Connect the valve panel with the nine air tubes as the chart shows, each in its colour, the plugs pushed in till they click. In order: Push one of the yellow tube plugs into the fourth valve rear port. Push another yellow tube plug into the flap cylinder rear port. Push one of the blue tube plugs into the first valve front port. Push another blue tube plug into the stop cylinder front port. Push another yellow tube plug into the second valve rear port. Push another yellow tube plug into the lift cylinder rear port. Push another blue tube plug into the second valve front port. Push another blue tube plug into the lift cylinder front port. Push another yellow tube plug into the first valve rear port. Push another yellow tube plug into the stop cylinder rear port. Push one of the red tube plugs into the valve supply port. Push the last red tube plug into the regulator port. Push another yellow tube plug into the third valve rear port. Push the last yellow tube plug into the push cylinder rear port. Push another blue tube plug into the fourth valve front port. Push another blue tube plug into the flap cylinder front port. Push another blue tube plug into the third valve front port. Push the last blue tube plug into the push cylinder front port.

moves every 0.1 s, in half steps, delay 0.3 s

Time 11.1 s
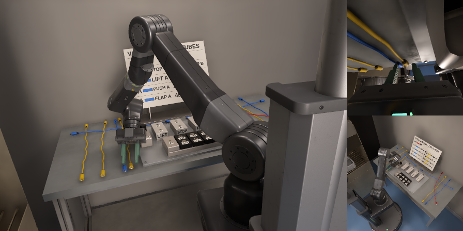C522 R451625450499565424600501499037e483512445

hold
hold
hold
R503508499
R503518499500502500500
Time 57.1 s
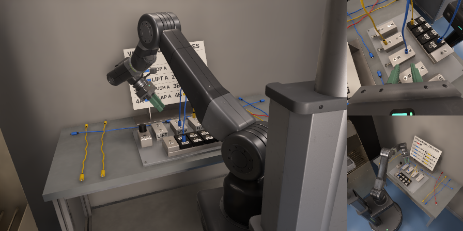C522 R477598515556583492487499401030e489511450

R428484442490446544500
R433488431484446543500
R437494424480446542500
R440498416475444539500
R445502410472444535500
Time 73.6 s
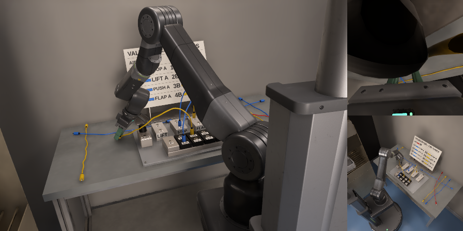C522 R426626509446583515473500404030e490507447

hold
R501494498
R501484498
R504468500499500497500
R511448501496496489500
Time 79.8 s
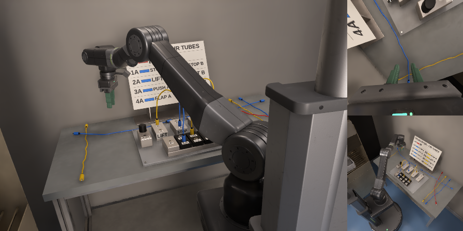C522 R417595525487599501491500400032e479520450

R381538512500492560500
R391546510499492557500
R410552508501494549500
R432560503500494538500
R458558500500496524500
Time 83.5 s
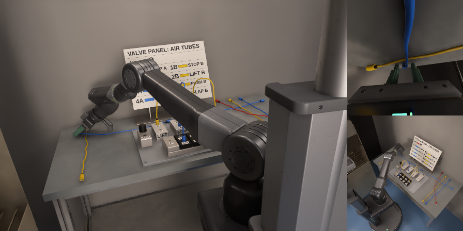C522 R371627528420560505493500400032e470546460

hold
hold
hold
hold
R502494496
R502488496
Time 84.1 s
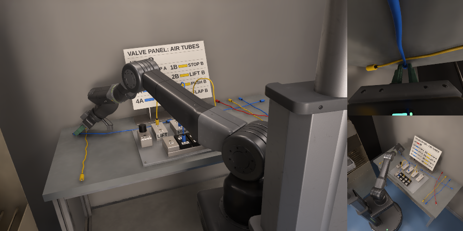C522 R371627528421561505493500400014e470546460

R500470491
R499444479499498497500
R494418462500496491500
R487400443500494487500
R488392428500490482500
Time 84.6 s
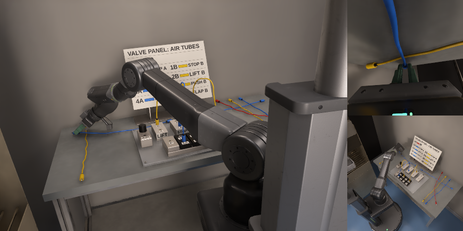C522 R371625527421561505493500400014e470544459

R495392422501490478500
R504398418500490478500
R510404409500488476500
R517410404501486474500
R523414400501484474500
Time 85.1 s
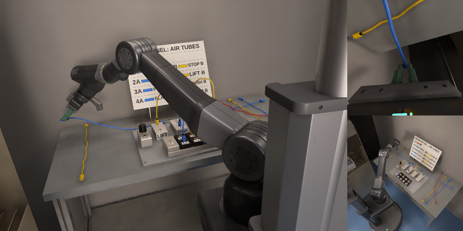C522 R368599512429571500500500400014e470526446

R533420398502482472500
R544424397505480471500
R560428398505478471500
R575434398506478469500
R585446405508476469500
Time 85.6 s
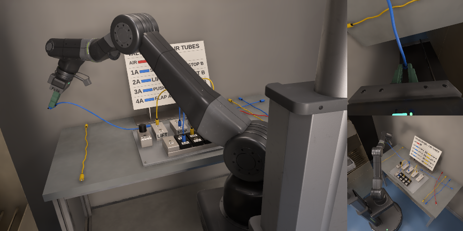C522 R373575486448585493513500401014e474509430

R589458414508474469500
R598472425510472469500
R609482434512472470500
R617492445512472470500
R623502456514472471500
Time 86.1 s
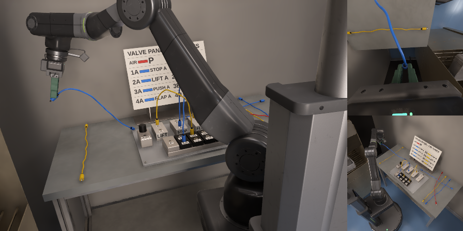C522 R393560460475596492534501406014e485494414

R626510467515470472500
R629516475516470476500
R628520483517472479500
R628522492517472479500
R624524499517472479500
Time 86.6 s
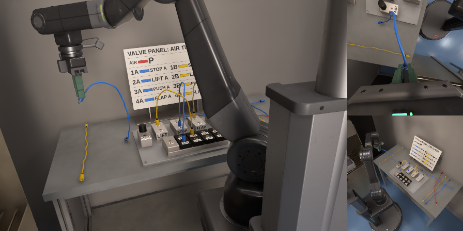C522 R424558447501600502557501418014e503482402

R623528507517472482500
R620532513516472485500
R619536519518474486500
R615542528519474489500
R612546535519472489500
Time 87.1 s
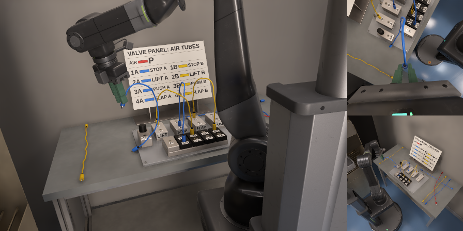C522 R457565445516597520576500436014e524475394

R606550542518472491500
R598554544518472491500
R589558546517472492500
R579562548518472495500
R565562546517474497500
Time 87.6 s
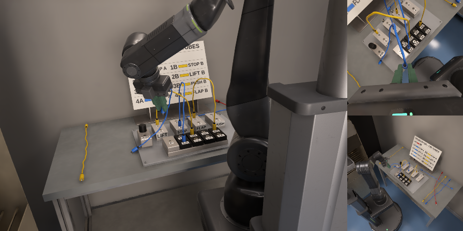C522 R488576453518590540590500457014e541473389

R549558541512478497500
R535554534510484498500
R526550530507490499500
R519548525504492500500
R516546523502494501500
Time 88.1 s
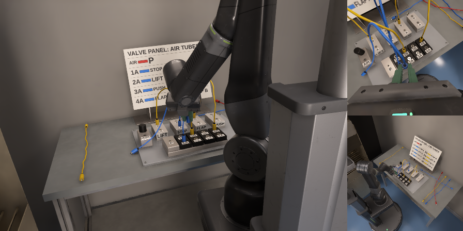C522 R508593465511582556598500481014e539473392

R511542519502494501500
R507534514
R504522511
R501512507
hold
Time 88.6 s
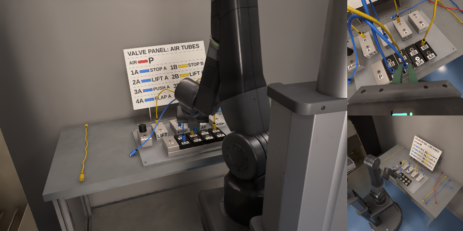C522 R513605472507580560599500488014e531475409

hold
hold
hold
R499500502
hold
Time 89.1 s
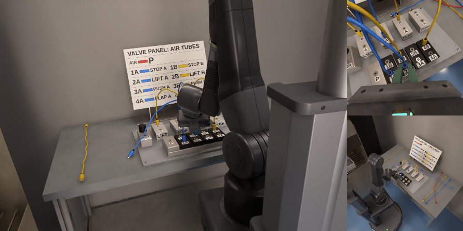C522 R513609473507580560599500488014e530477415

R497500501
hold
hold
hold
hold
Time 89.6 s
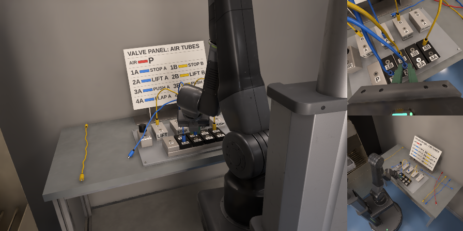C522 R513609474507579560599500488014e530477416

R502508501
R504516502
R504516502
R503510504
R502506505
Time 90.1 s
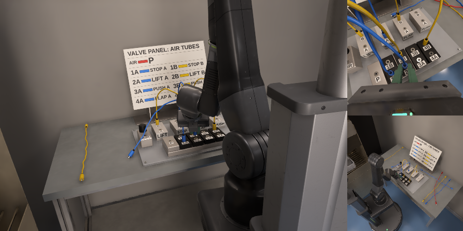C522 R513610474507579560599500488014e530477417

R503506508
R501508507
R501510503
R500518500
R499526497
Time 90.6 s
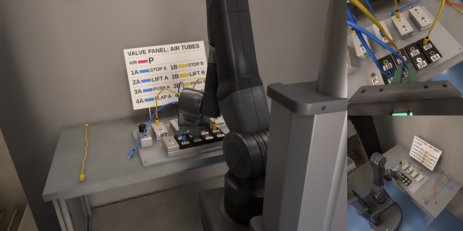C522 R513612475507580560599500489014e529479421

R499522497
hold
R501506498
R500500500
R500498500
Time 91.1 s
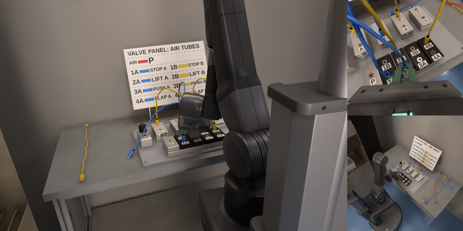C522 R513615475507578562599500488014e528481426

hold
hold
hold
hold
hold
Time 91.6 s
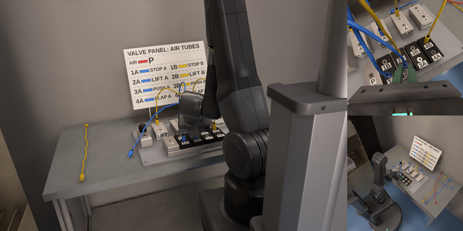C522 R513615475507579560599500488014e528480424

R498498499500500500518
hold
hold
hold
hold
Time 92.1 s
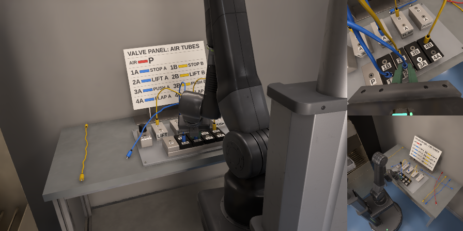C522 R513615475507580560599500488014e528480424

R501500498
R502498496
R503494495
R501484489
R498468481498502499500
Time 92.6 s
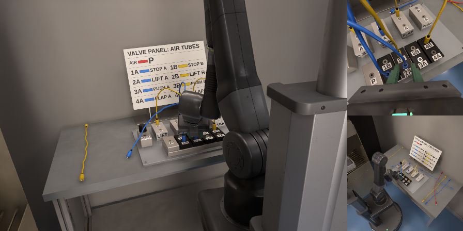C522 R513614475507580560599500488032e528480424

R494456475497504501500
R492454474497506501500
R493458477496508500500
R492462479493508501500
R489466481490510502500
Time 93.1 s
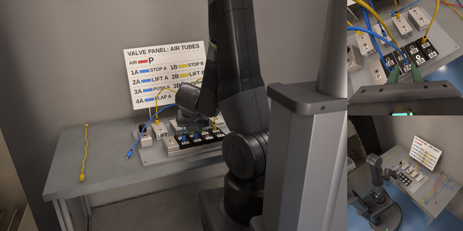C522 R512607471508580559599500486032e530476413

R484468483488514503500
R475468482483518503500
R462466482480522504500
R440470483475520506500
R416478487472516509500
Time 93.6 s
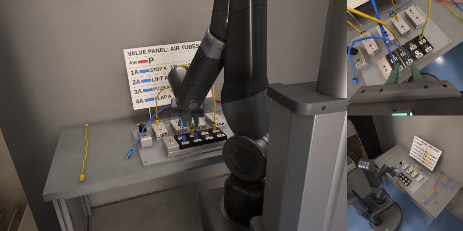C522 R509598466511584552598501479032e535473396

R397492493471510510500
R384508503468502511500
R380518510465496512500
R382524515463494513500
R388530518460496514500
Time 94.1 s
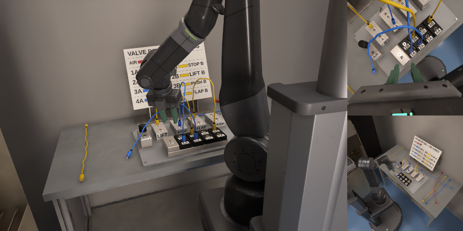C522 R487591462510596527593500464032e531474396

R393540520458496513500
R403546523457496515500
R416546524454500518500
R440546525451504519500
R475546521449510518500
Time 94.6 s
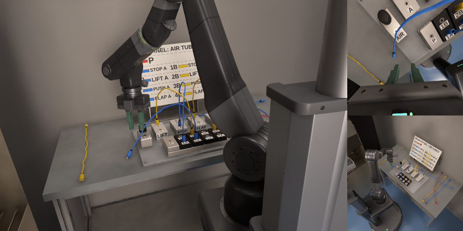C522 R458598465499600495595499468032e507482414

R500546518457512515500
R510548511473508510500
R510544502487506505500
R505528498
R503514499
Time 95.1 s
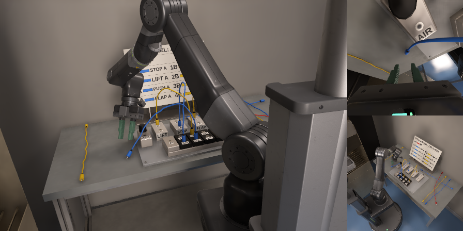C522 R445612471482586453593500464032e494499438

hold
hold
hold
hold
hold
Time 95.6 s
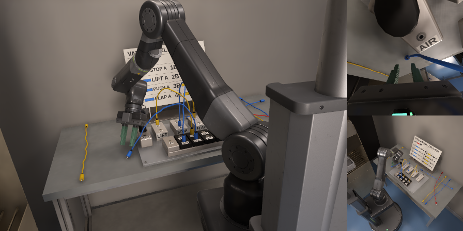C522 R445618471480584450593500462032e492503443

R504498497
hold
R504498497
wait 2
R504504495508502497500
R507510490516502494500
R508516488516502494500
R507522490513504495500
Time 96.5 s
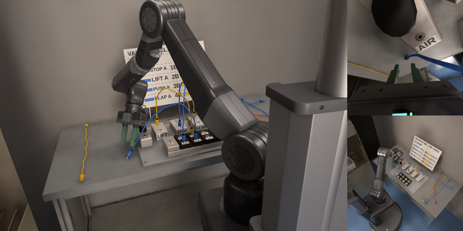C522 R445618471480584450593499462032e492503443

R504526495
R501524498504500500500
R500518500503500499500
R501510498
hold
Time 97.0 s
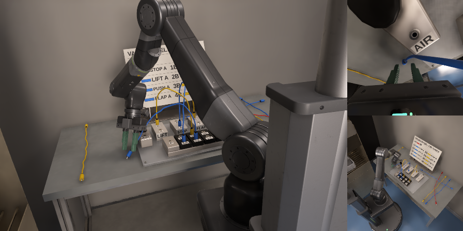C522 R446623469483590460592500460032e491501439

hold
hold
R503498499500500500469
hold
hold
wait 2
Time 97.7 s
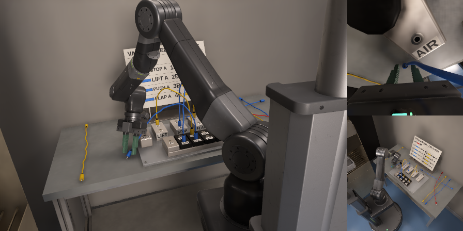C522 R446626469483591461592500460032e489503440

hold
R501494498
R501486498
R500466500505500498500
R498442504516500494500
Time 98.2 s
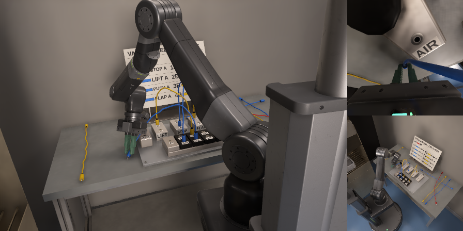C522 R446626469483591461592500460013e489503440

R499430511528504487500
R500434522543508478500
R512442541552514474500
R527446559553522472500
R545456568551526471500
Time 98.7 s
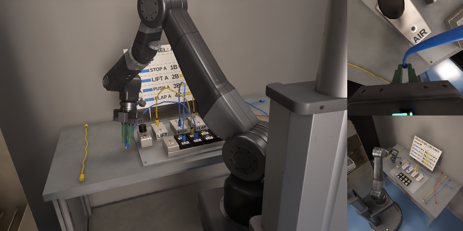C522 R446613471490597476591499458013e493496432

R556470569549528470500
R569480566546520469500
R584488566543508470500
R585502563534498474500
R572518549524494482500
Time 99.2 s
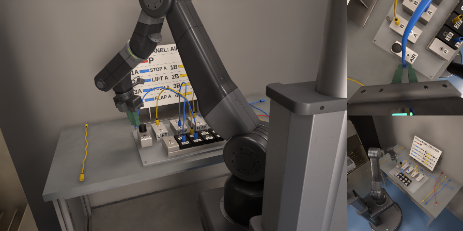C522 R456602487516596521580500439013e496490422

R554532536514496489500
R536538526507498494500
R523534517504498497500
R512522508
R506510501
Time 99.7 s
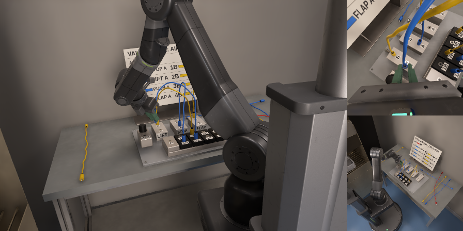C522 R473606501532584543580500440013e496491426

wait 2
R503498499
hold
R504504500
R505512498
R507516499
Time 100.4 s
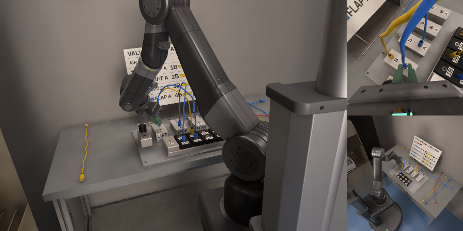C522 R475610503532584544581500441013e495494430

R507512499
R506506501
R507504503
R507506503
R504510500
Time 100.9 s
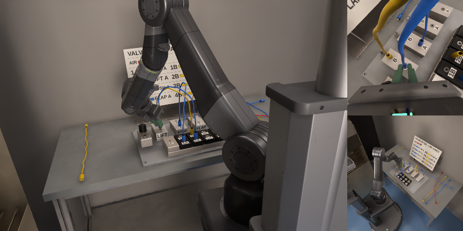C522 R476613503532584544581500441013e494495431

R503516499
R504524497
R504526497
hold
R504514497
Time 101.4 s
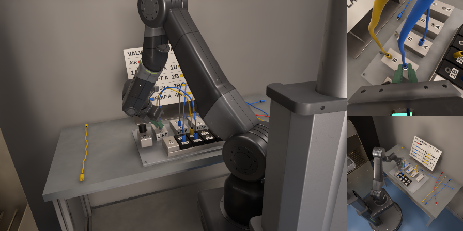C522 R476615503532584545581500441013e493495432

R504508497
R503504499
R503502499
hold
hold
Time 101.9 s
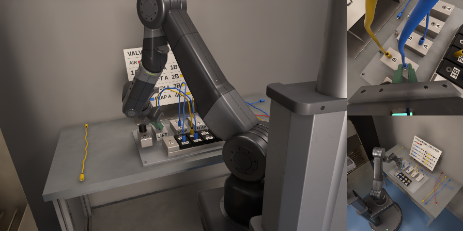C522 R476616503532583545581500441013e492496432

R503502499499500502517
hold
hold
R503500499
R502494496
R499488493
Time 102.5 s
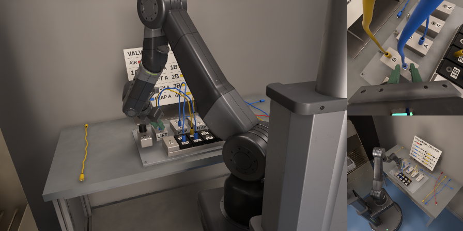C522 R476616503532584544581500441030e493496432

R489472486
R475452477500502500500
R456442466
R433444459497504501500
R412458452490500506500
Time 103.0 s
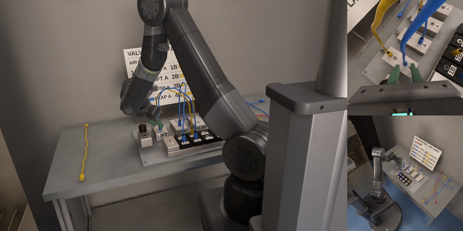C522 R474612501532584544581500441030e493495430

R398474445481492513500
R400484435468482520500
R411486427457472526500
R418484421449464529500
R421488414443460526500
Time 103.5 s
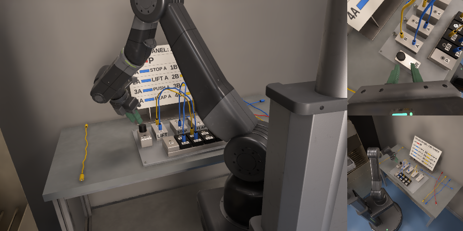C522 R452601489525590536582500443030e491492420

R424496409441458521500
R426506403440458518500
R432516401440458514500
R435522403438458508500
R443528409439460502500
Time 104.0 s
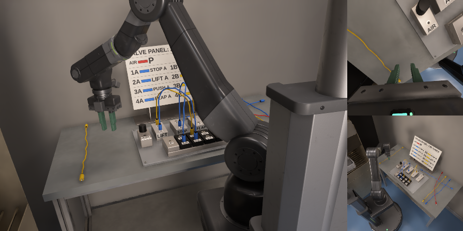C522 R430599466499600492597499475030e491491418

R452534420439460498500
R464542436444462496500
R477550456454468494500
R489554473468476494500
R496556485480486495500
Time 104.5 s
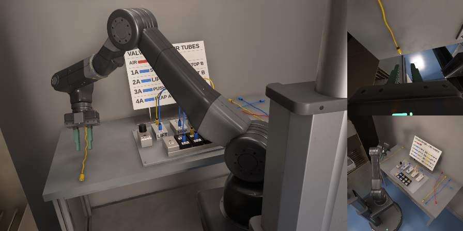C522 R413606442509581441599499514030e473508426

R501546494
R502528496
R502512496500500500500
hold
hold
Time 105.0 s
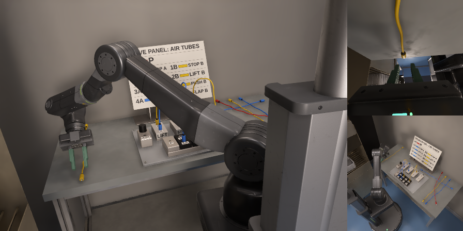C522 R410618437522566428596500529030e460528432

hold
R500510500500502500500
R498522499
R499528497500502500500
R502524496
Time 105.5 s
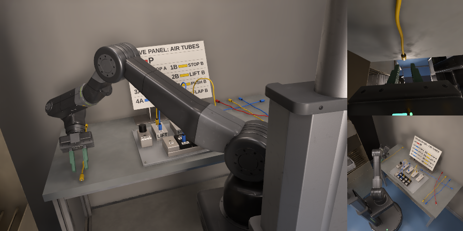C522 R410620437522566428596500529030e459529432

R503518499
R503510499
hold
hold
R501498498
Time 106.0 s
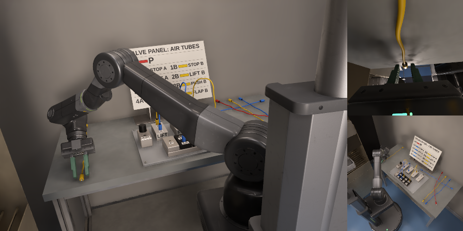C522 R410627437522566428596499528030e457533433

hold
R501498498500500500470
hold
R503498499
hold
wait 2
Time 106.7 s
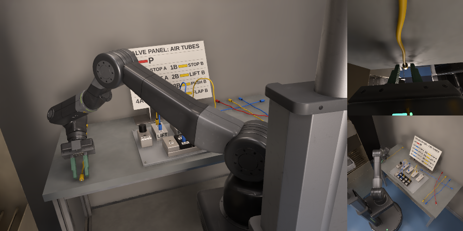C522 R410627437522566428596499528017e457533433

hold
R503490499
R503478499502502501500
R504458500509508504500
R510442502517514506500
R522440506528524507500
R533450514538532505500
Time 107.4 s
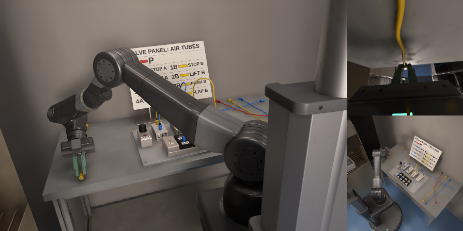C522 R410625437521566428596499528013e458532433

R547454522545534504500
R558458527547534503500
R569464533552534498500
R580470538554534494500
R588474539553534490500
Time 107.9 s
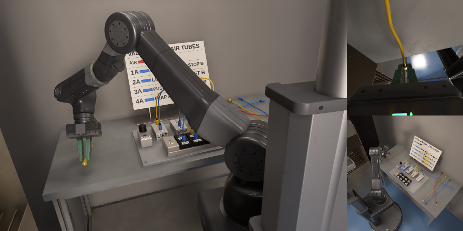C522 R416612440503585447600500504013e474506425

R596480541554532488500
R603490540554530484500
R606500539554530479500
R607506540553528476500
R612506544551528476500
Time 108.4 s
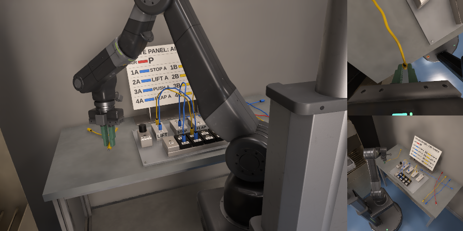C522 R438604450498600493596500472013e496486411

R615500552545532475500
R616492559539536474500
R612486566532538475500
R607488568525538479500
R590502562517532482500
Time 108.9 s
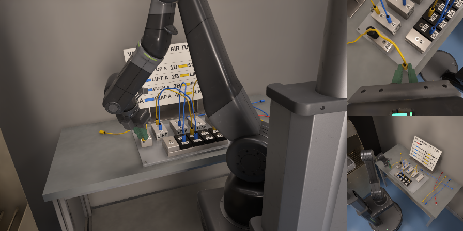C522 R468605462522591535584500446014e503482406

R573518552511522485500
R549526537508514493500
R531526523504508495500
R518518513
R508510506
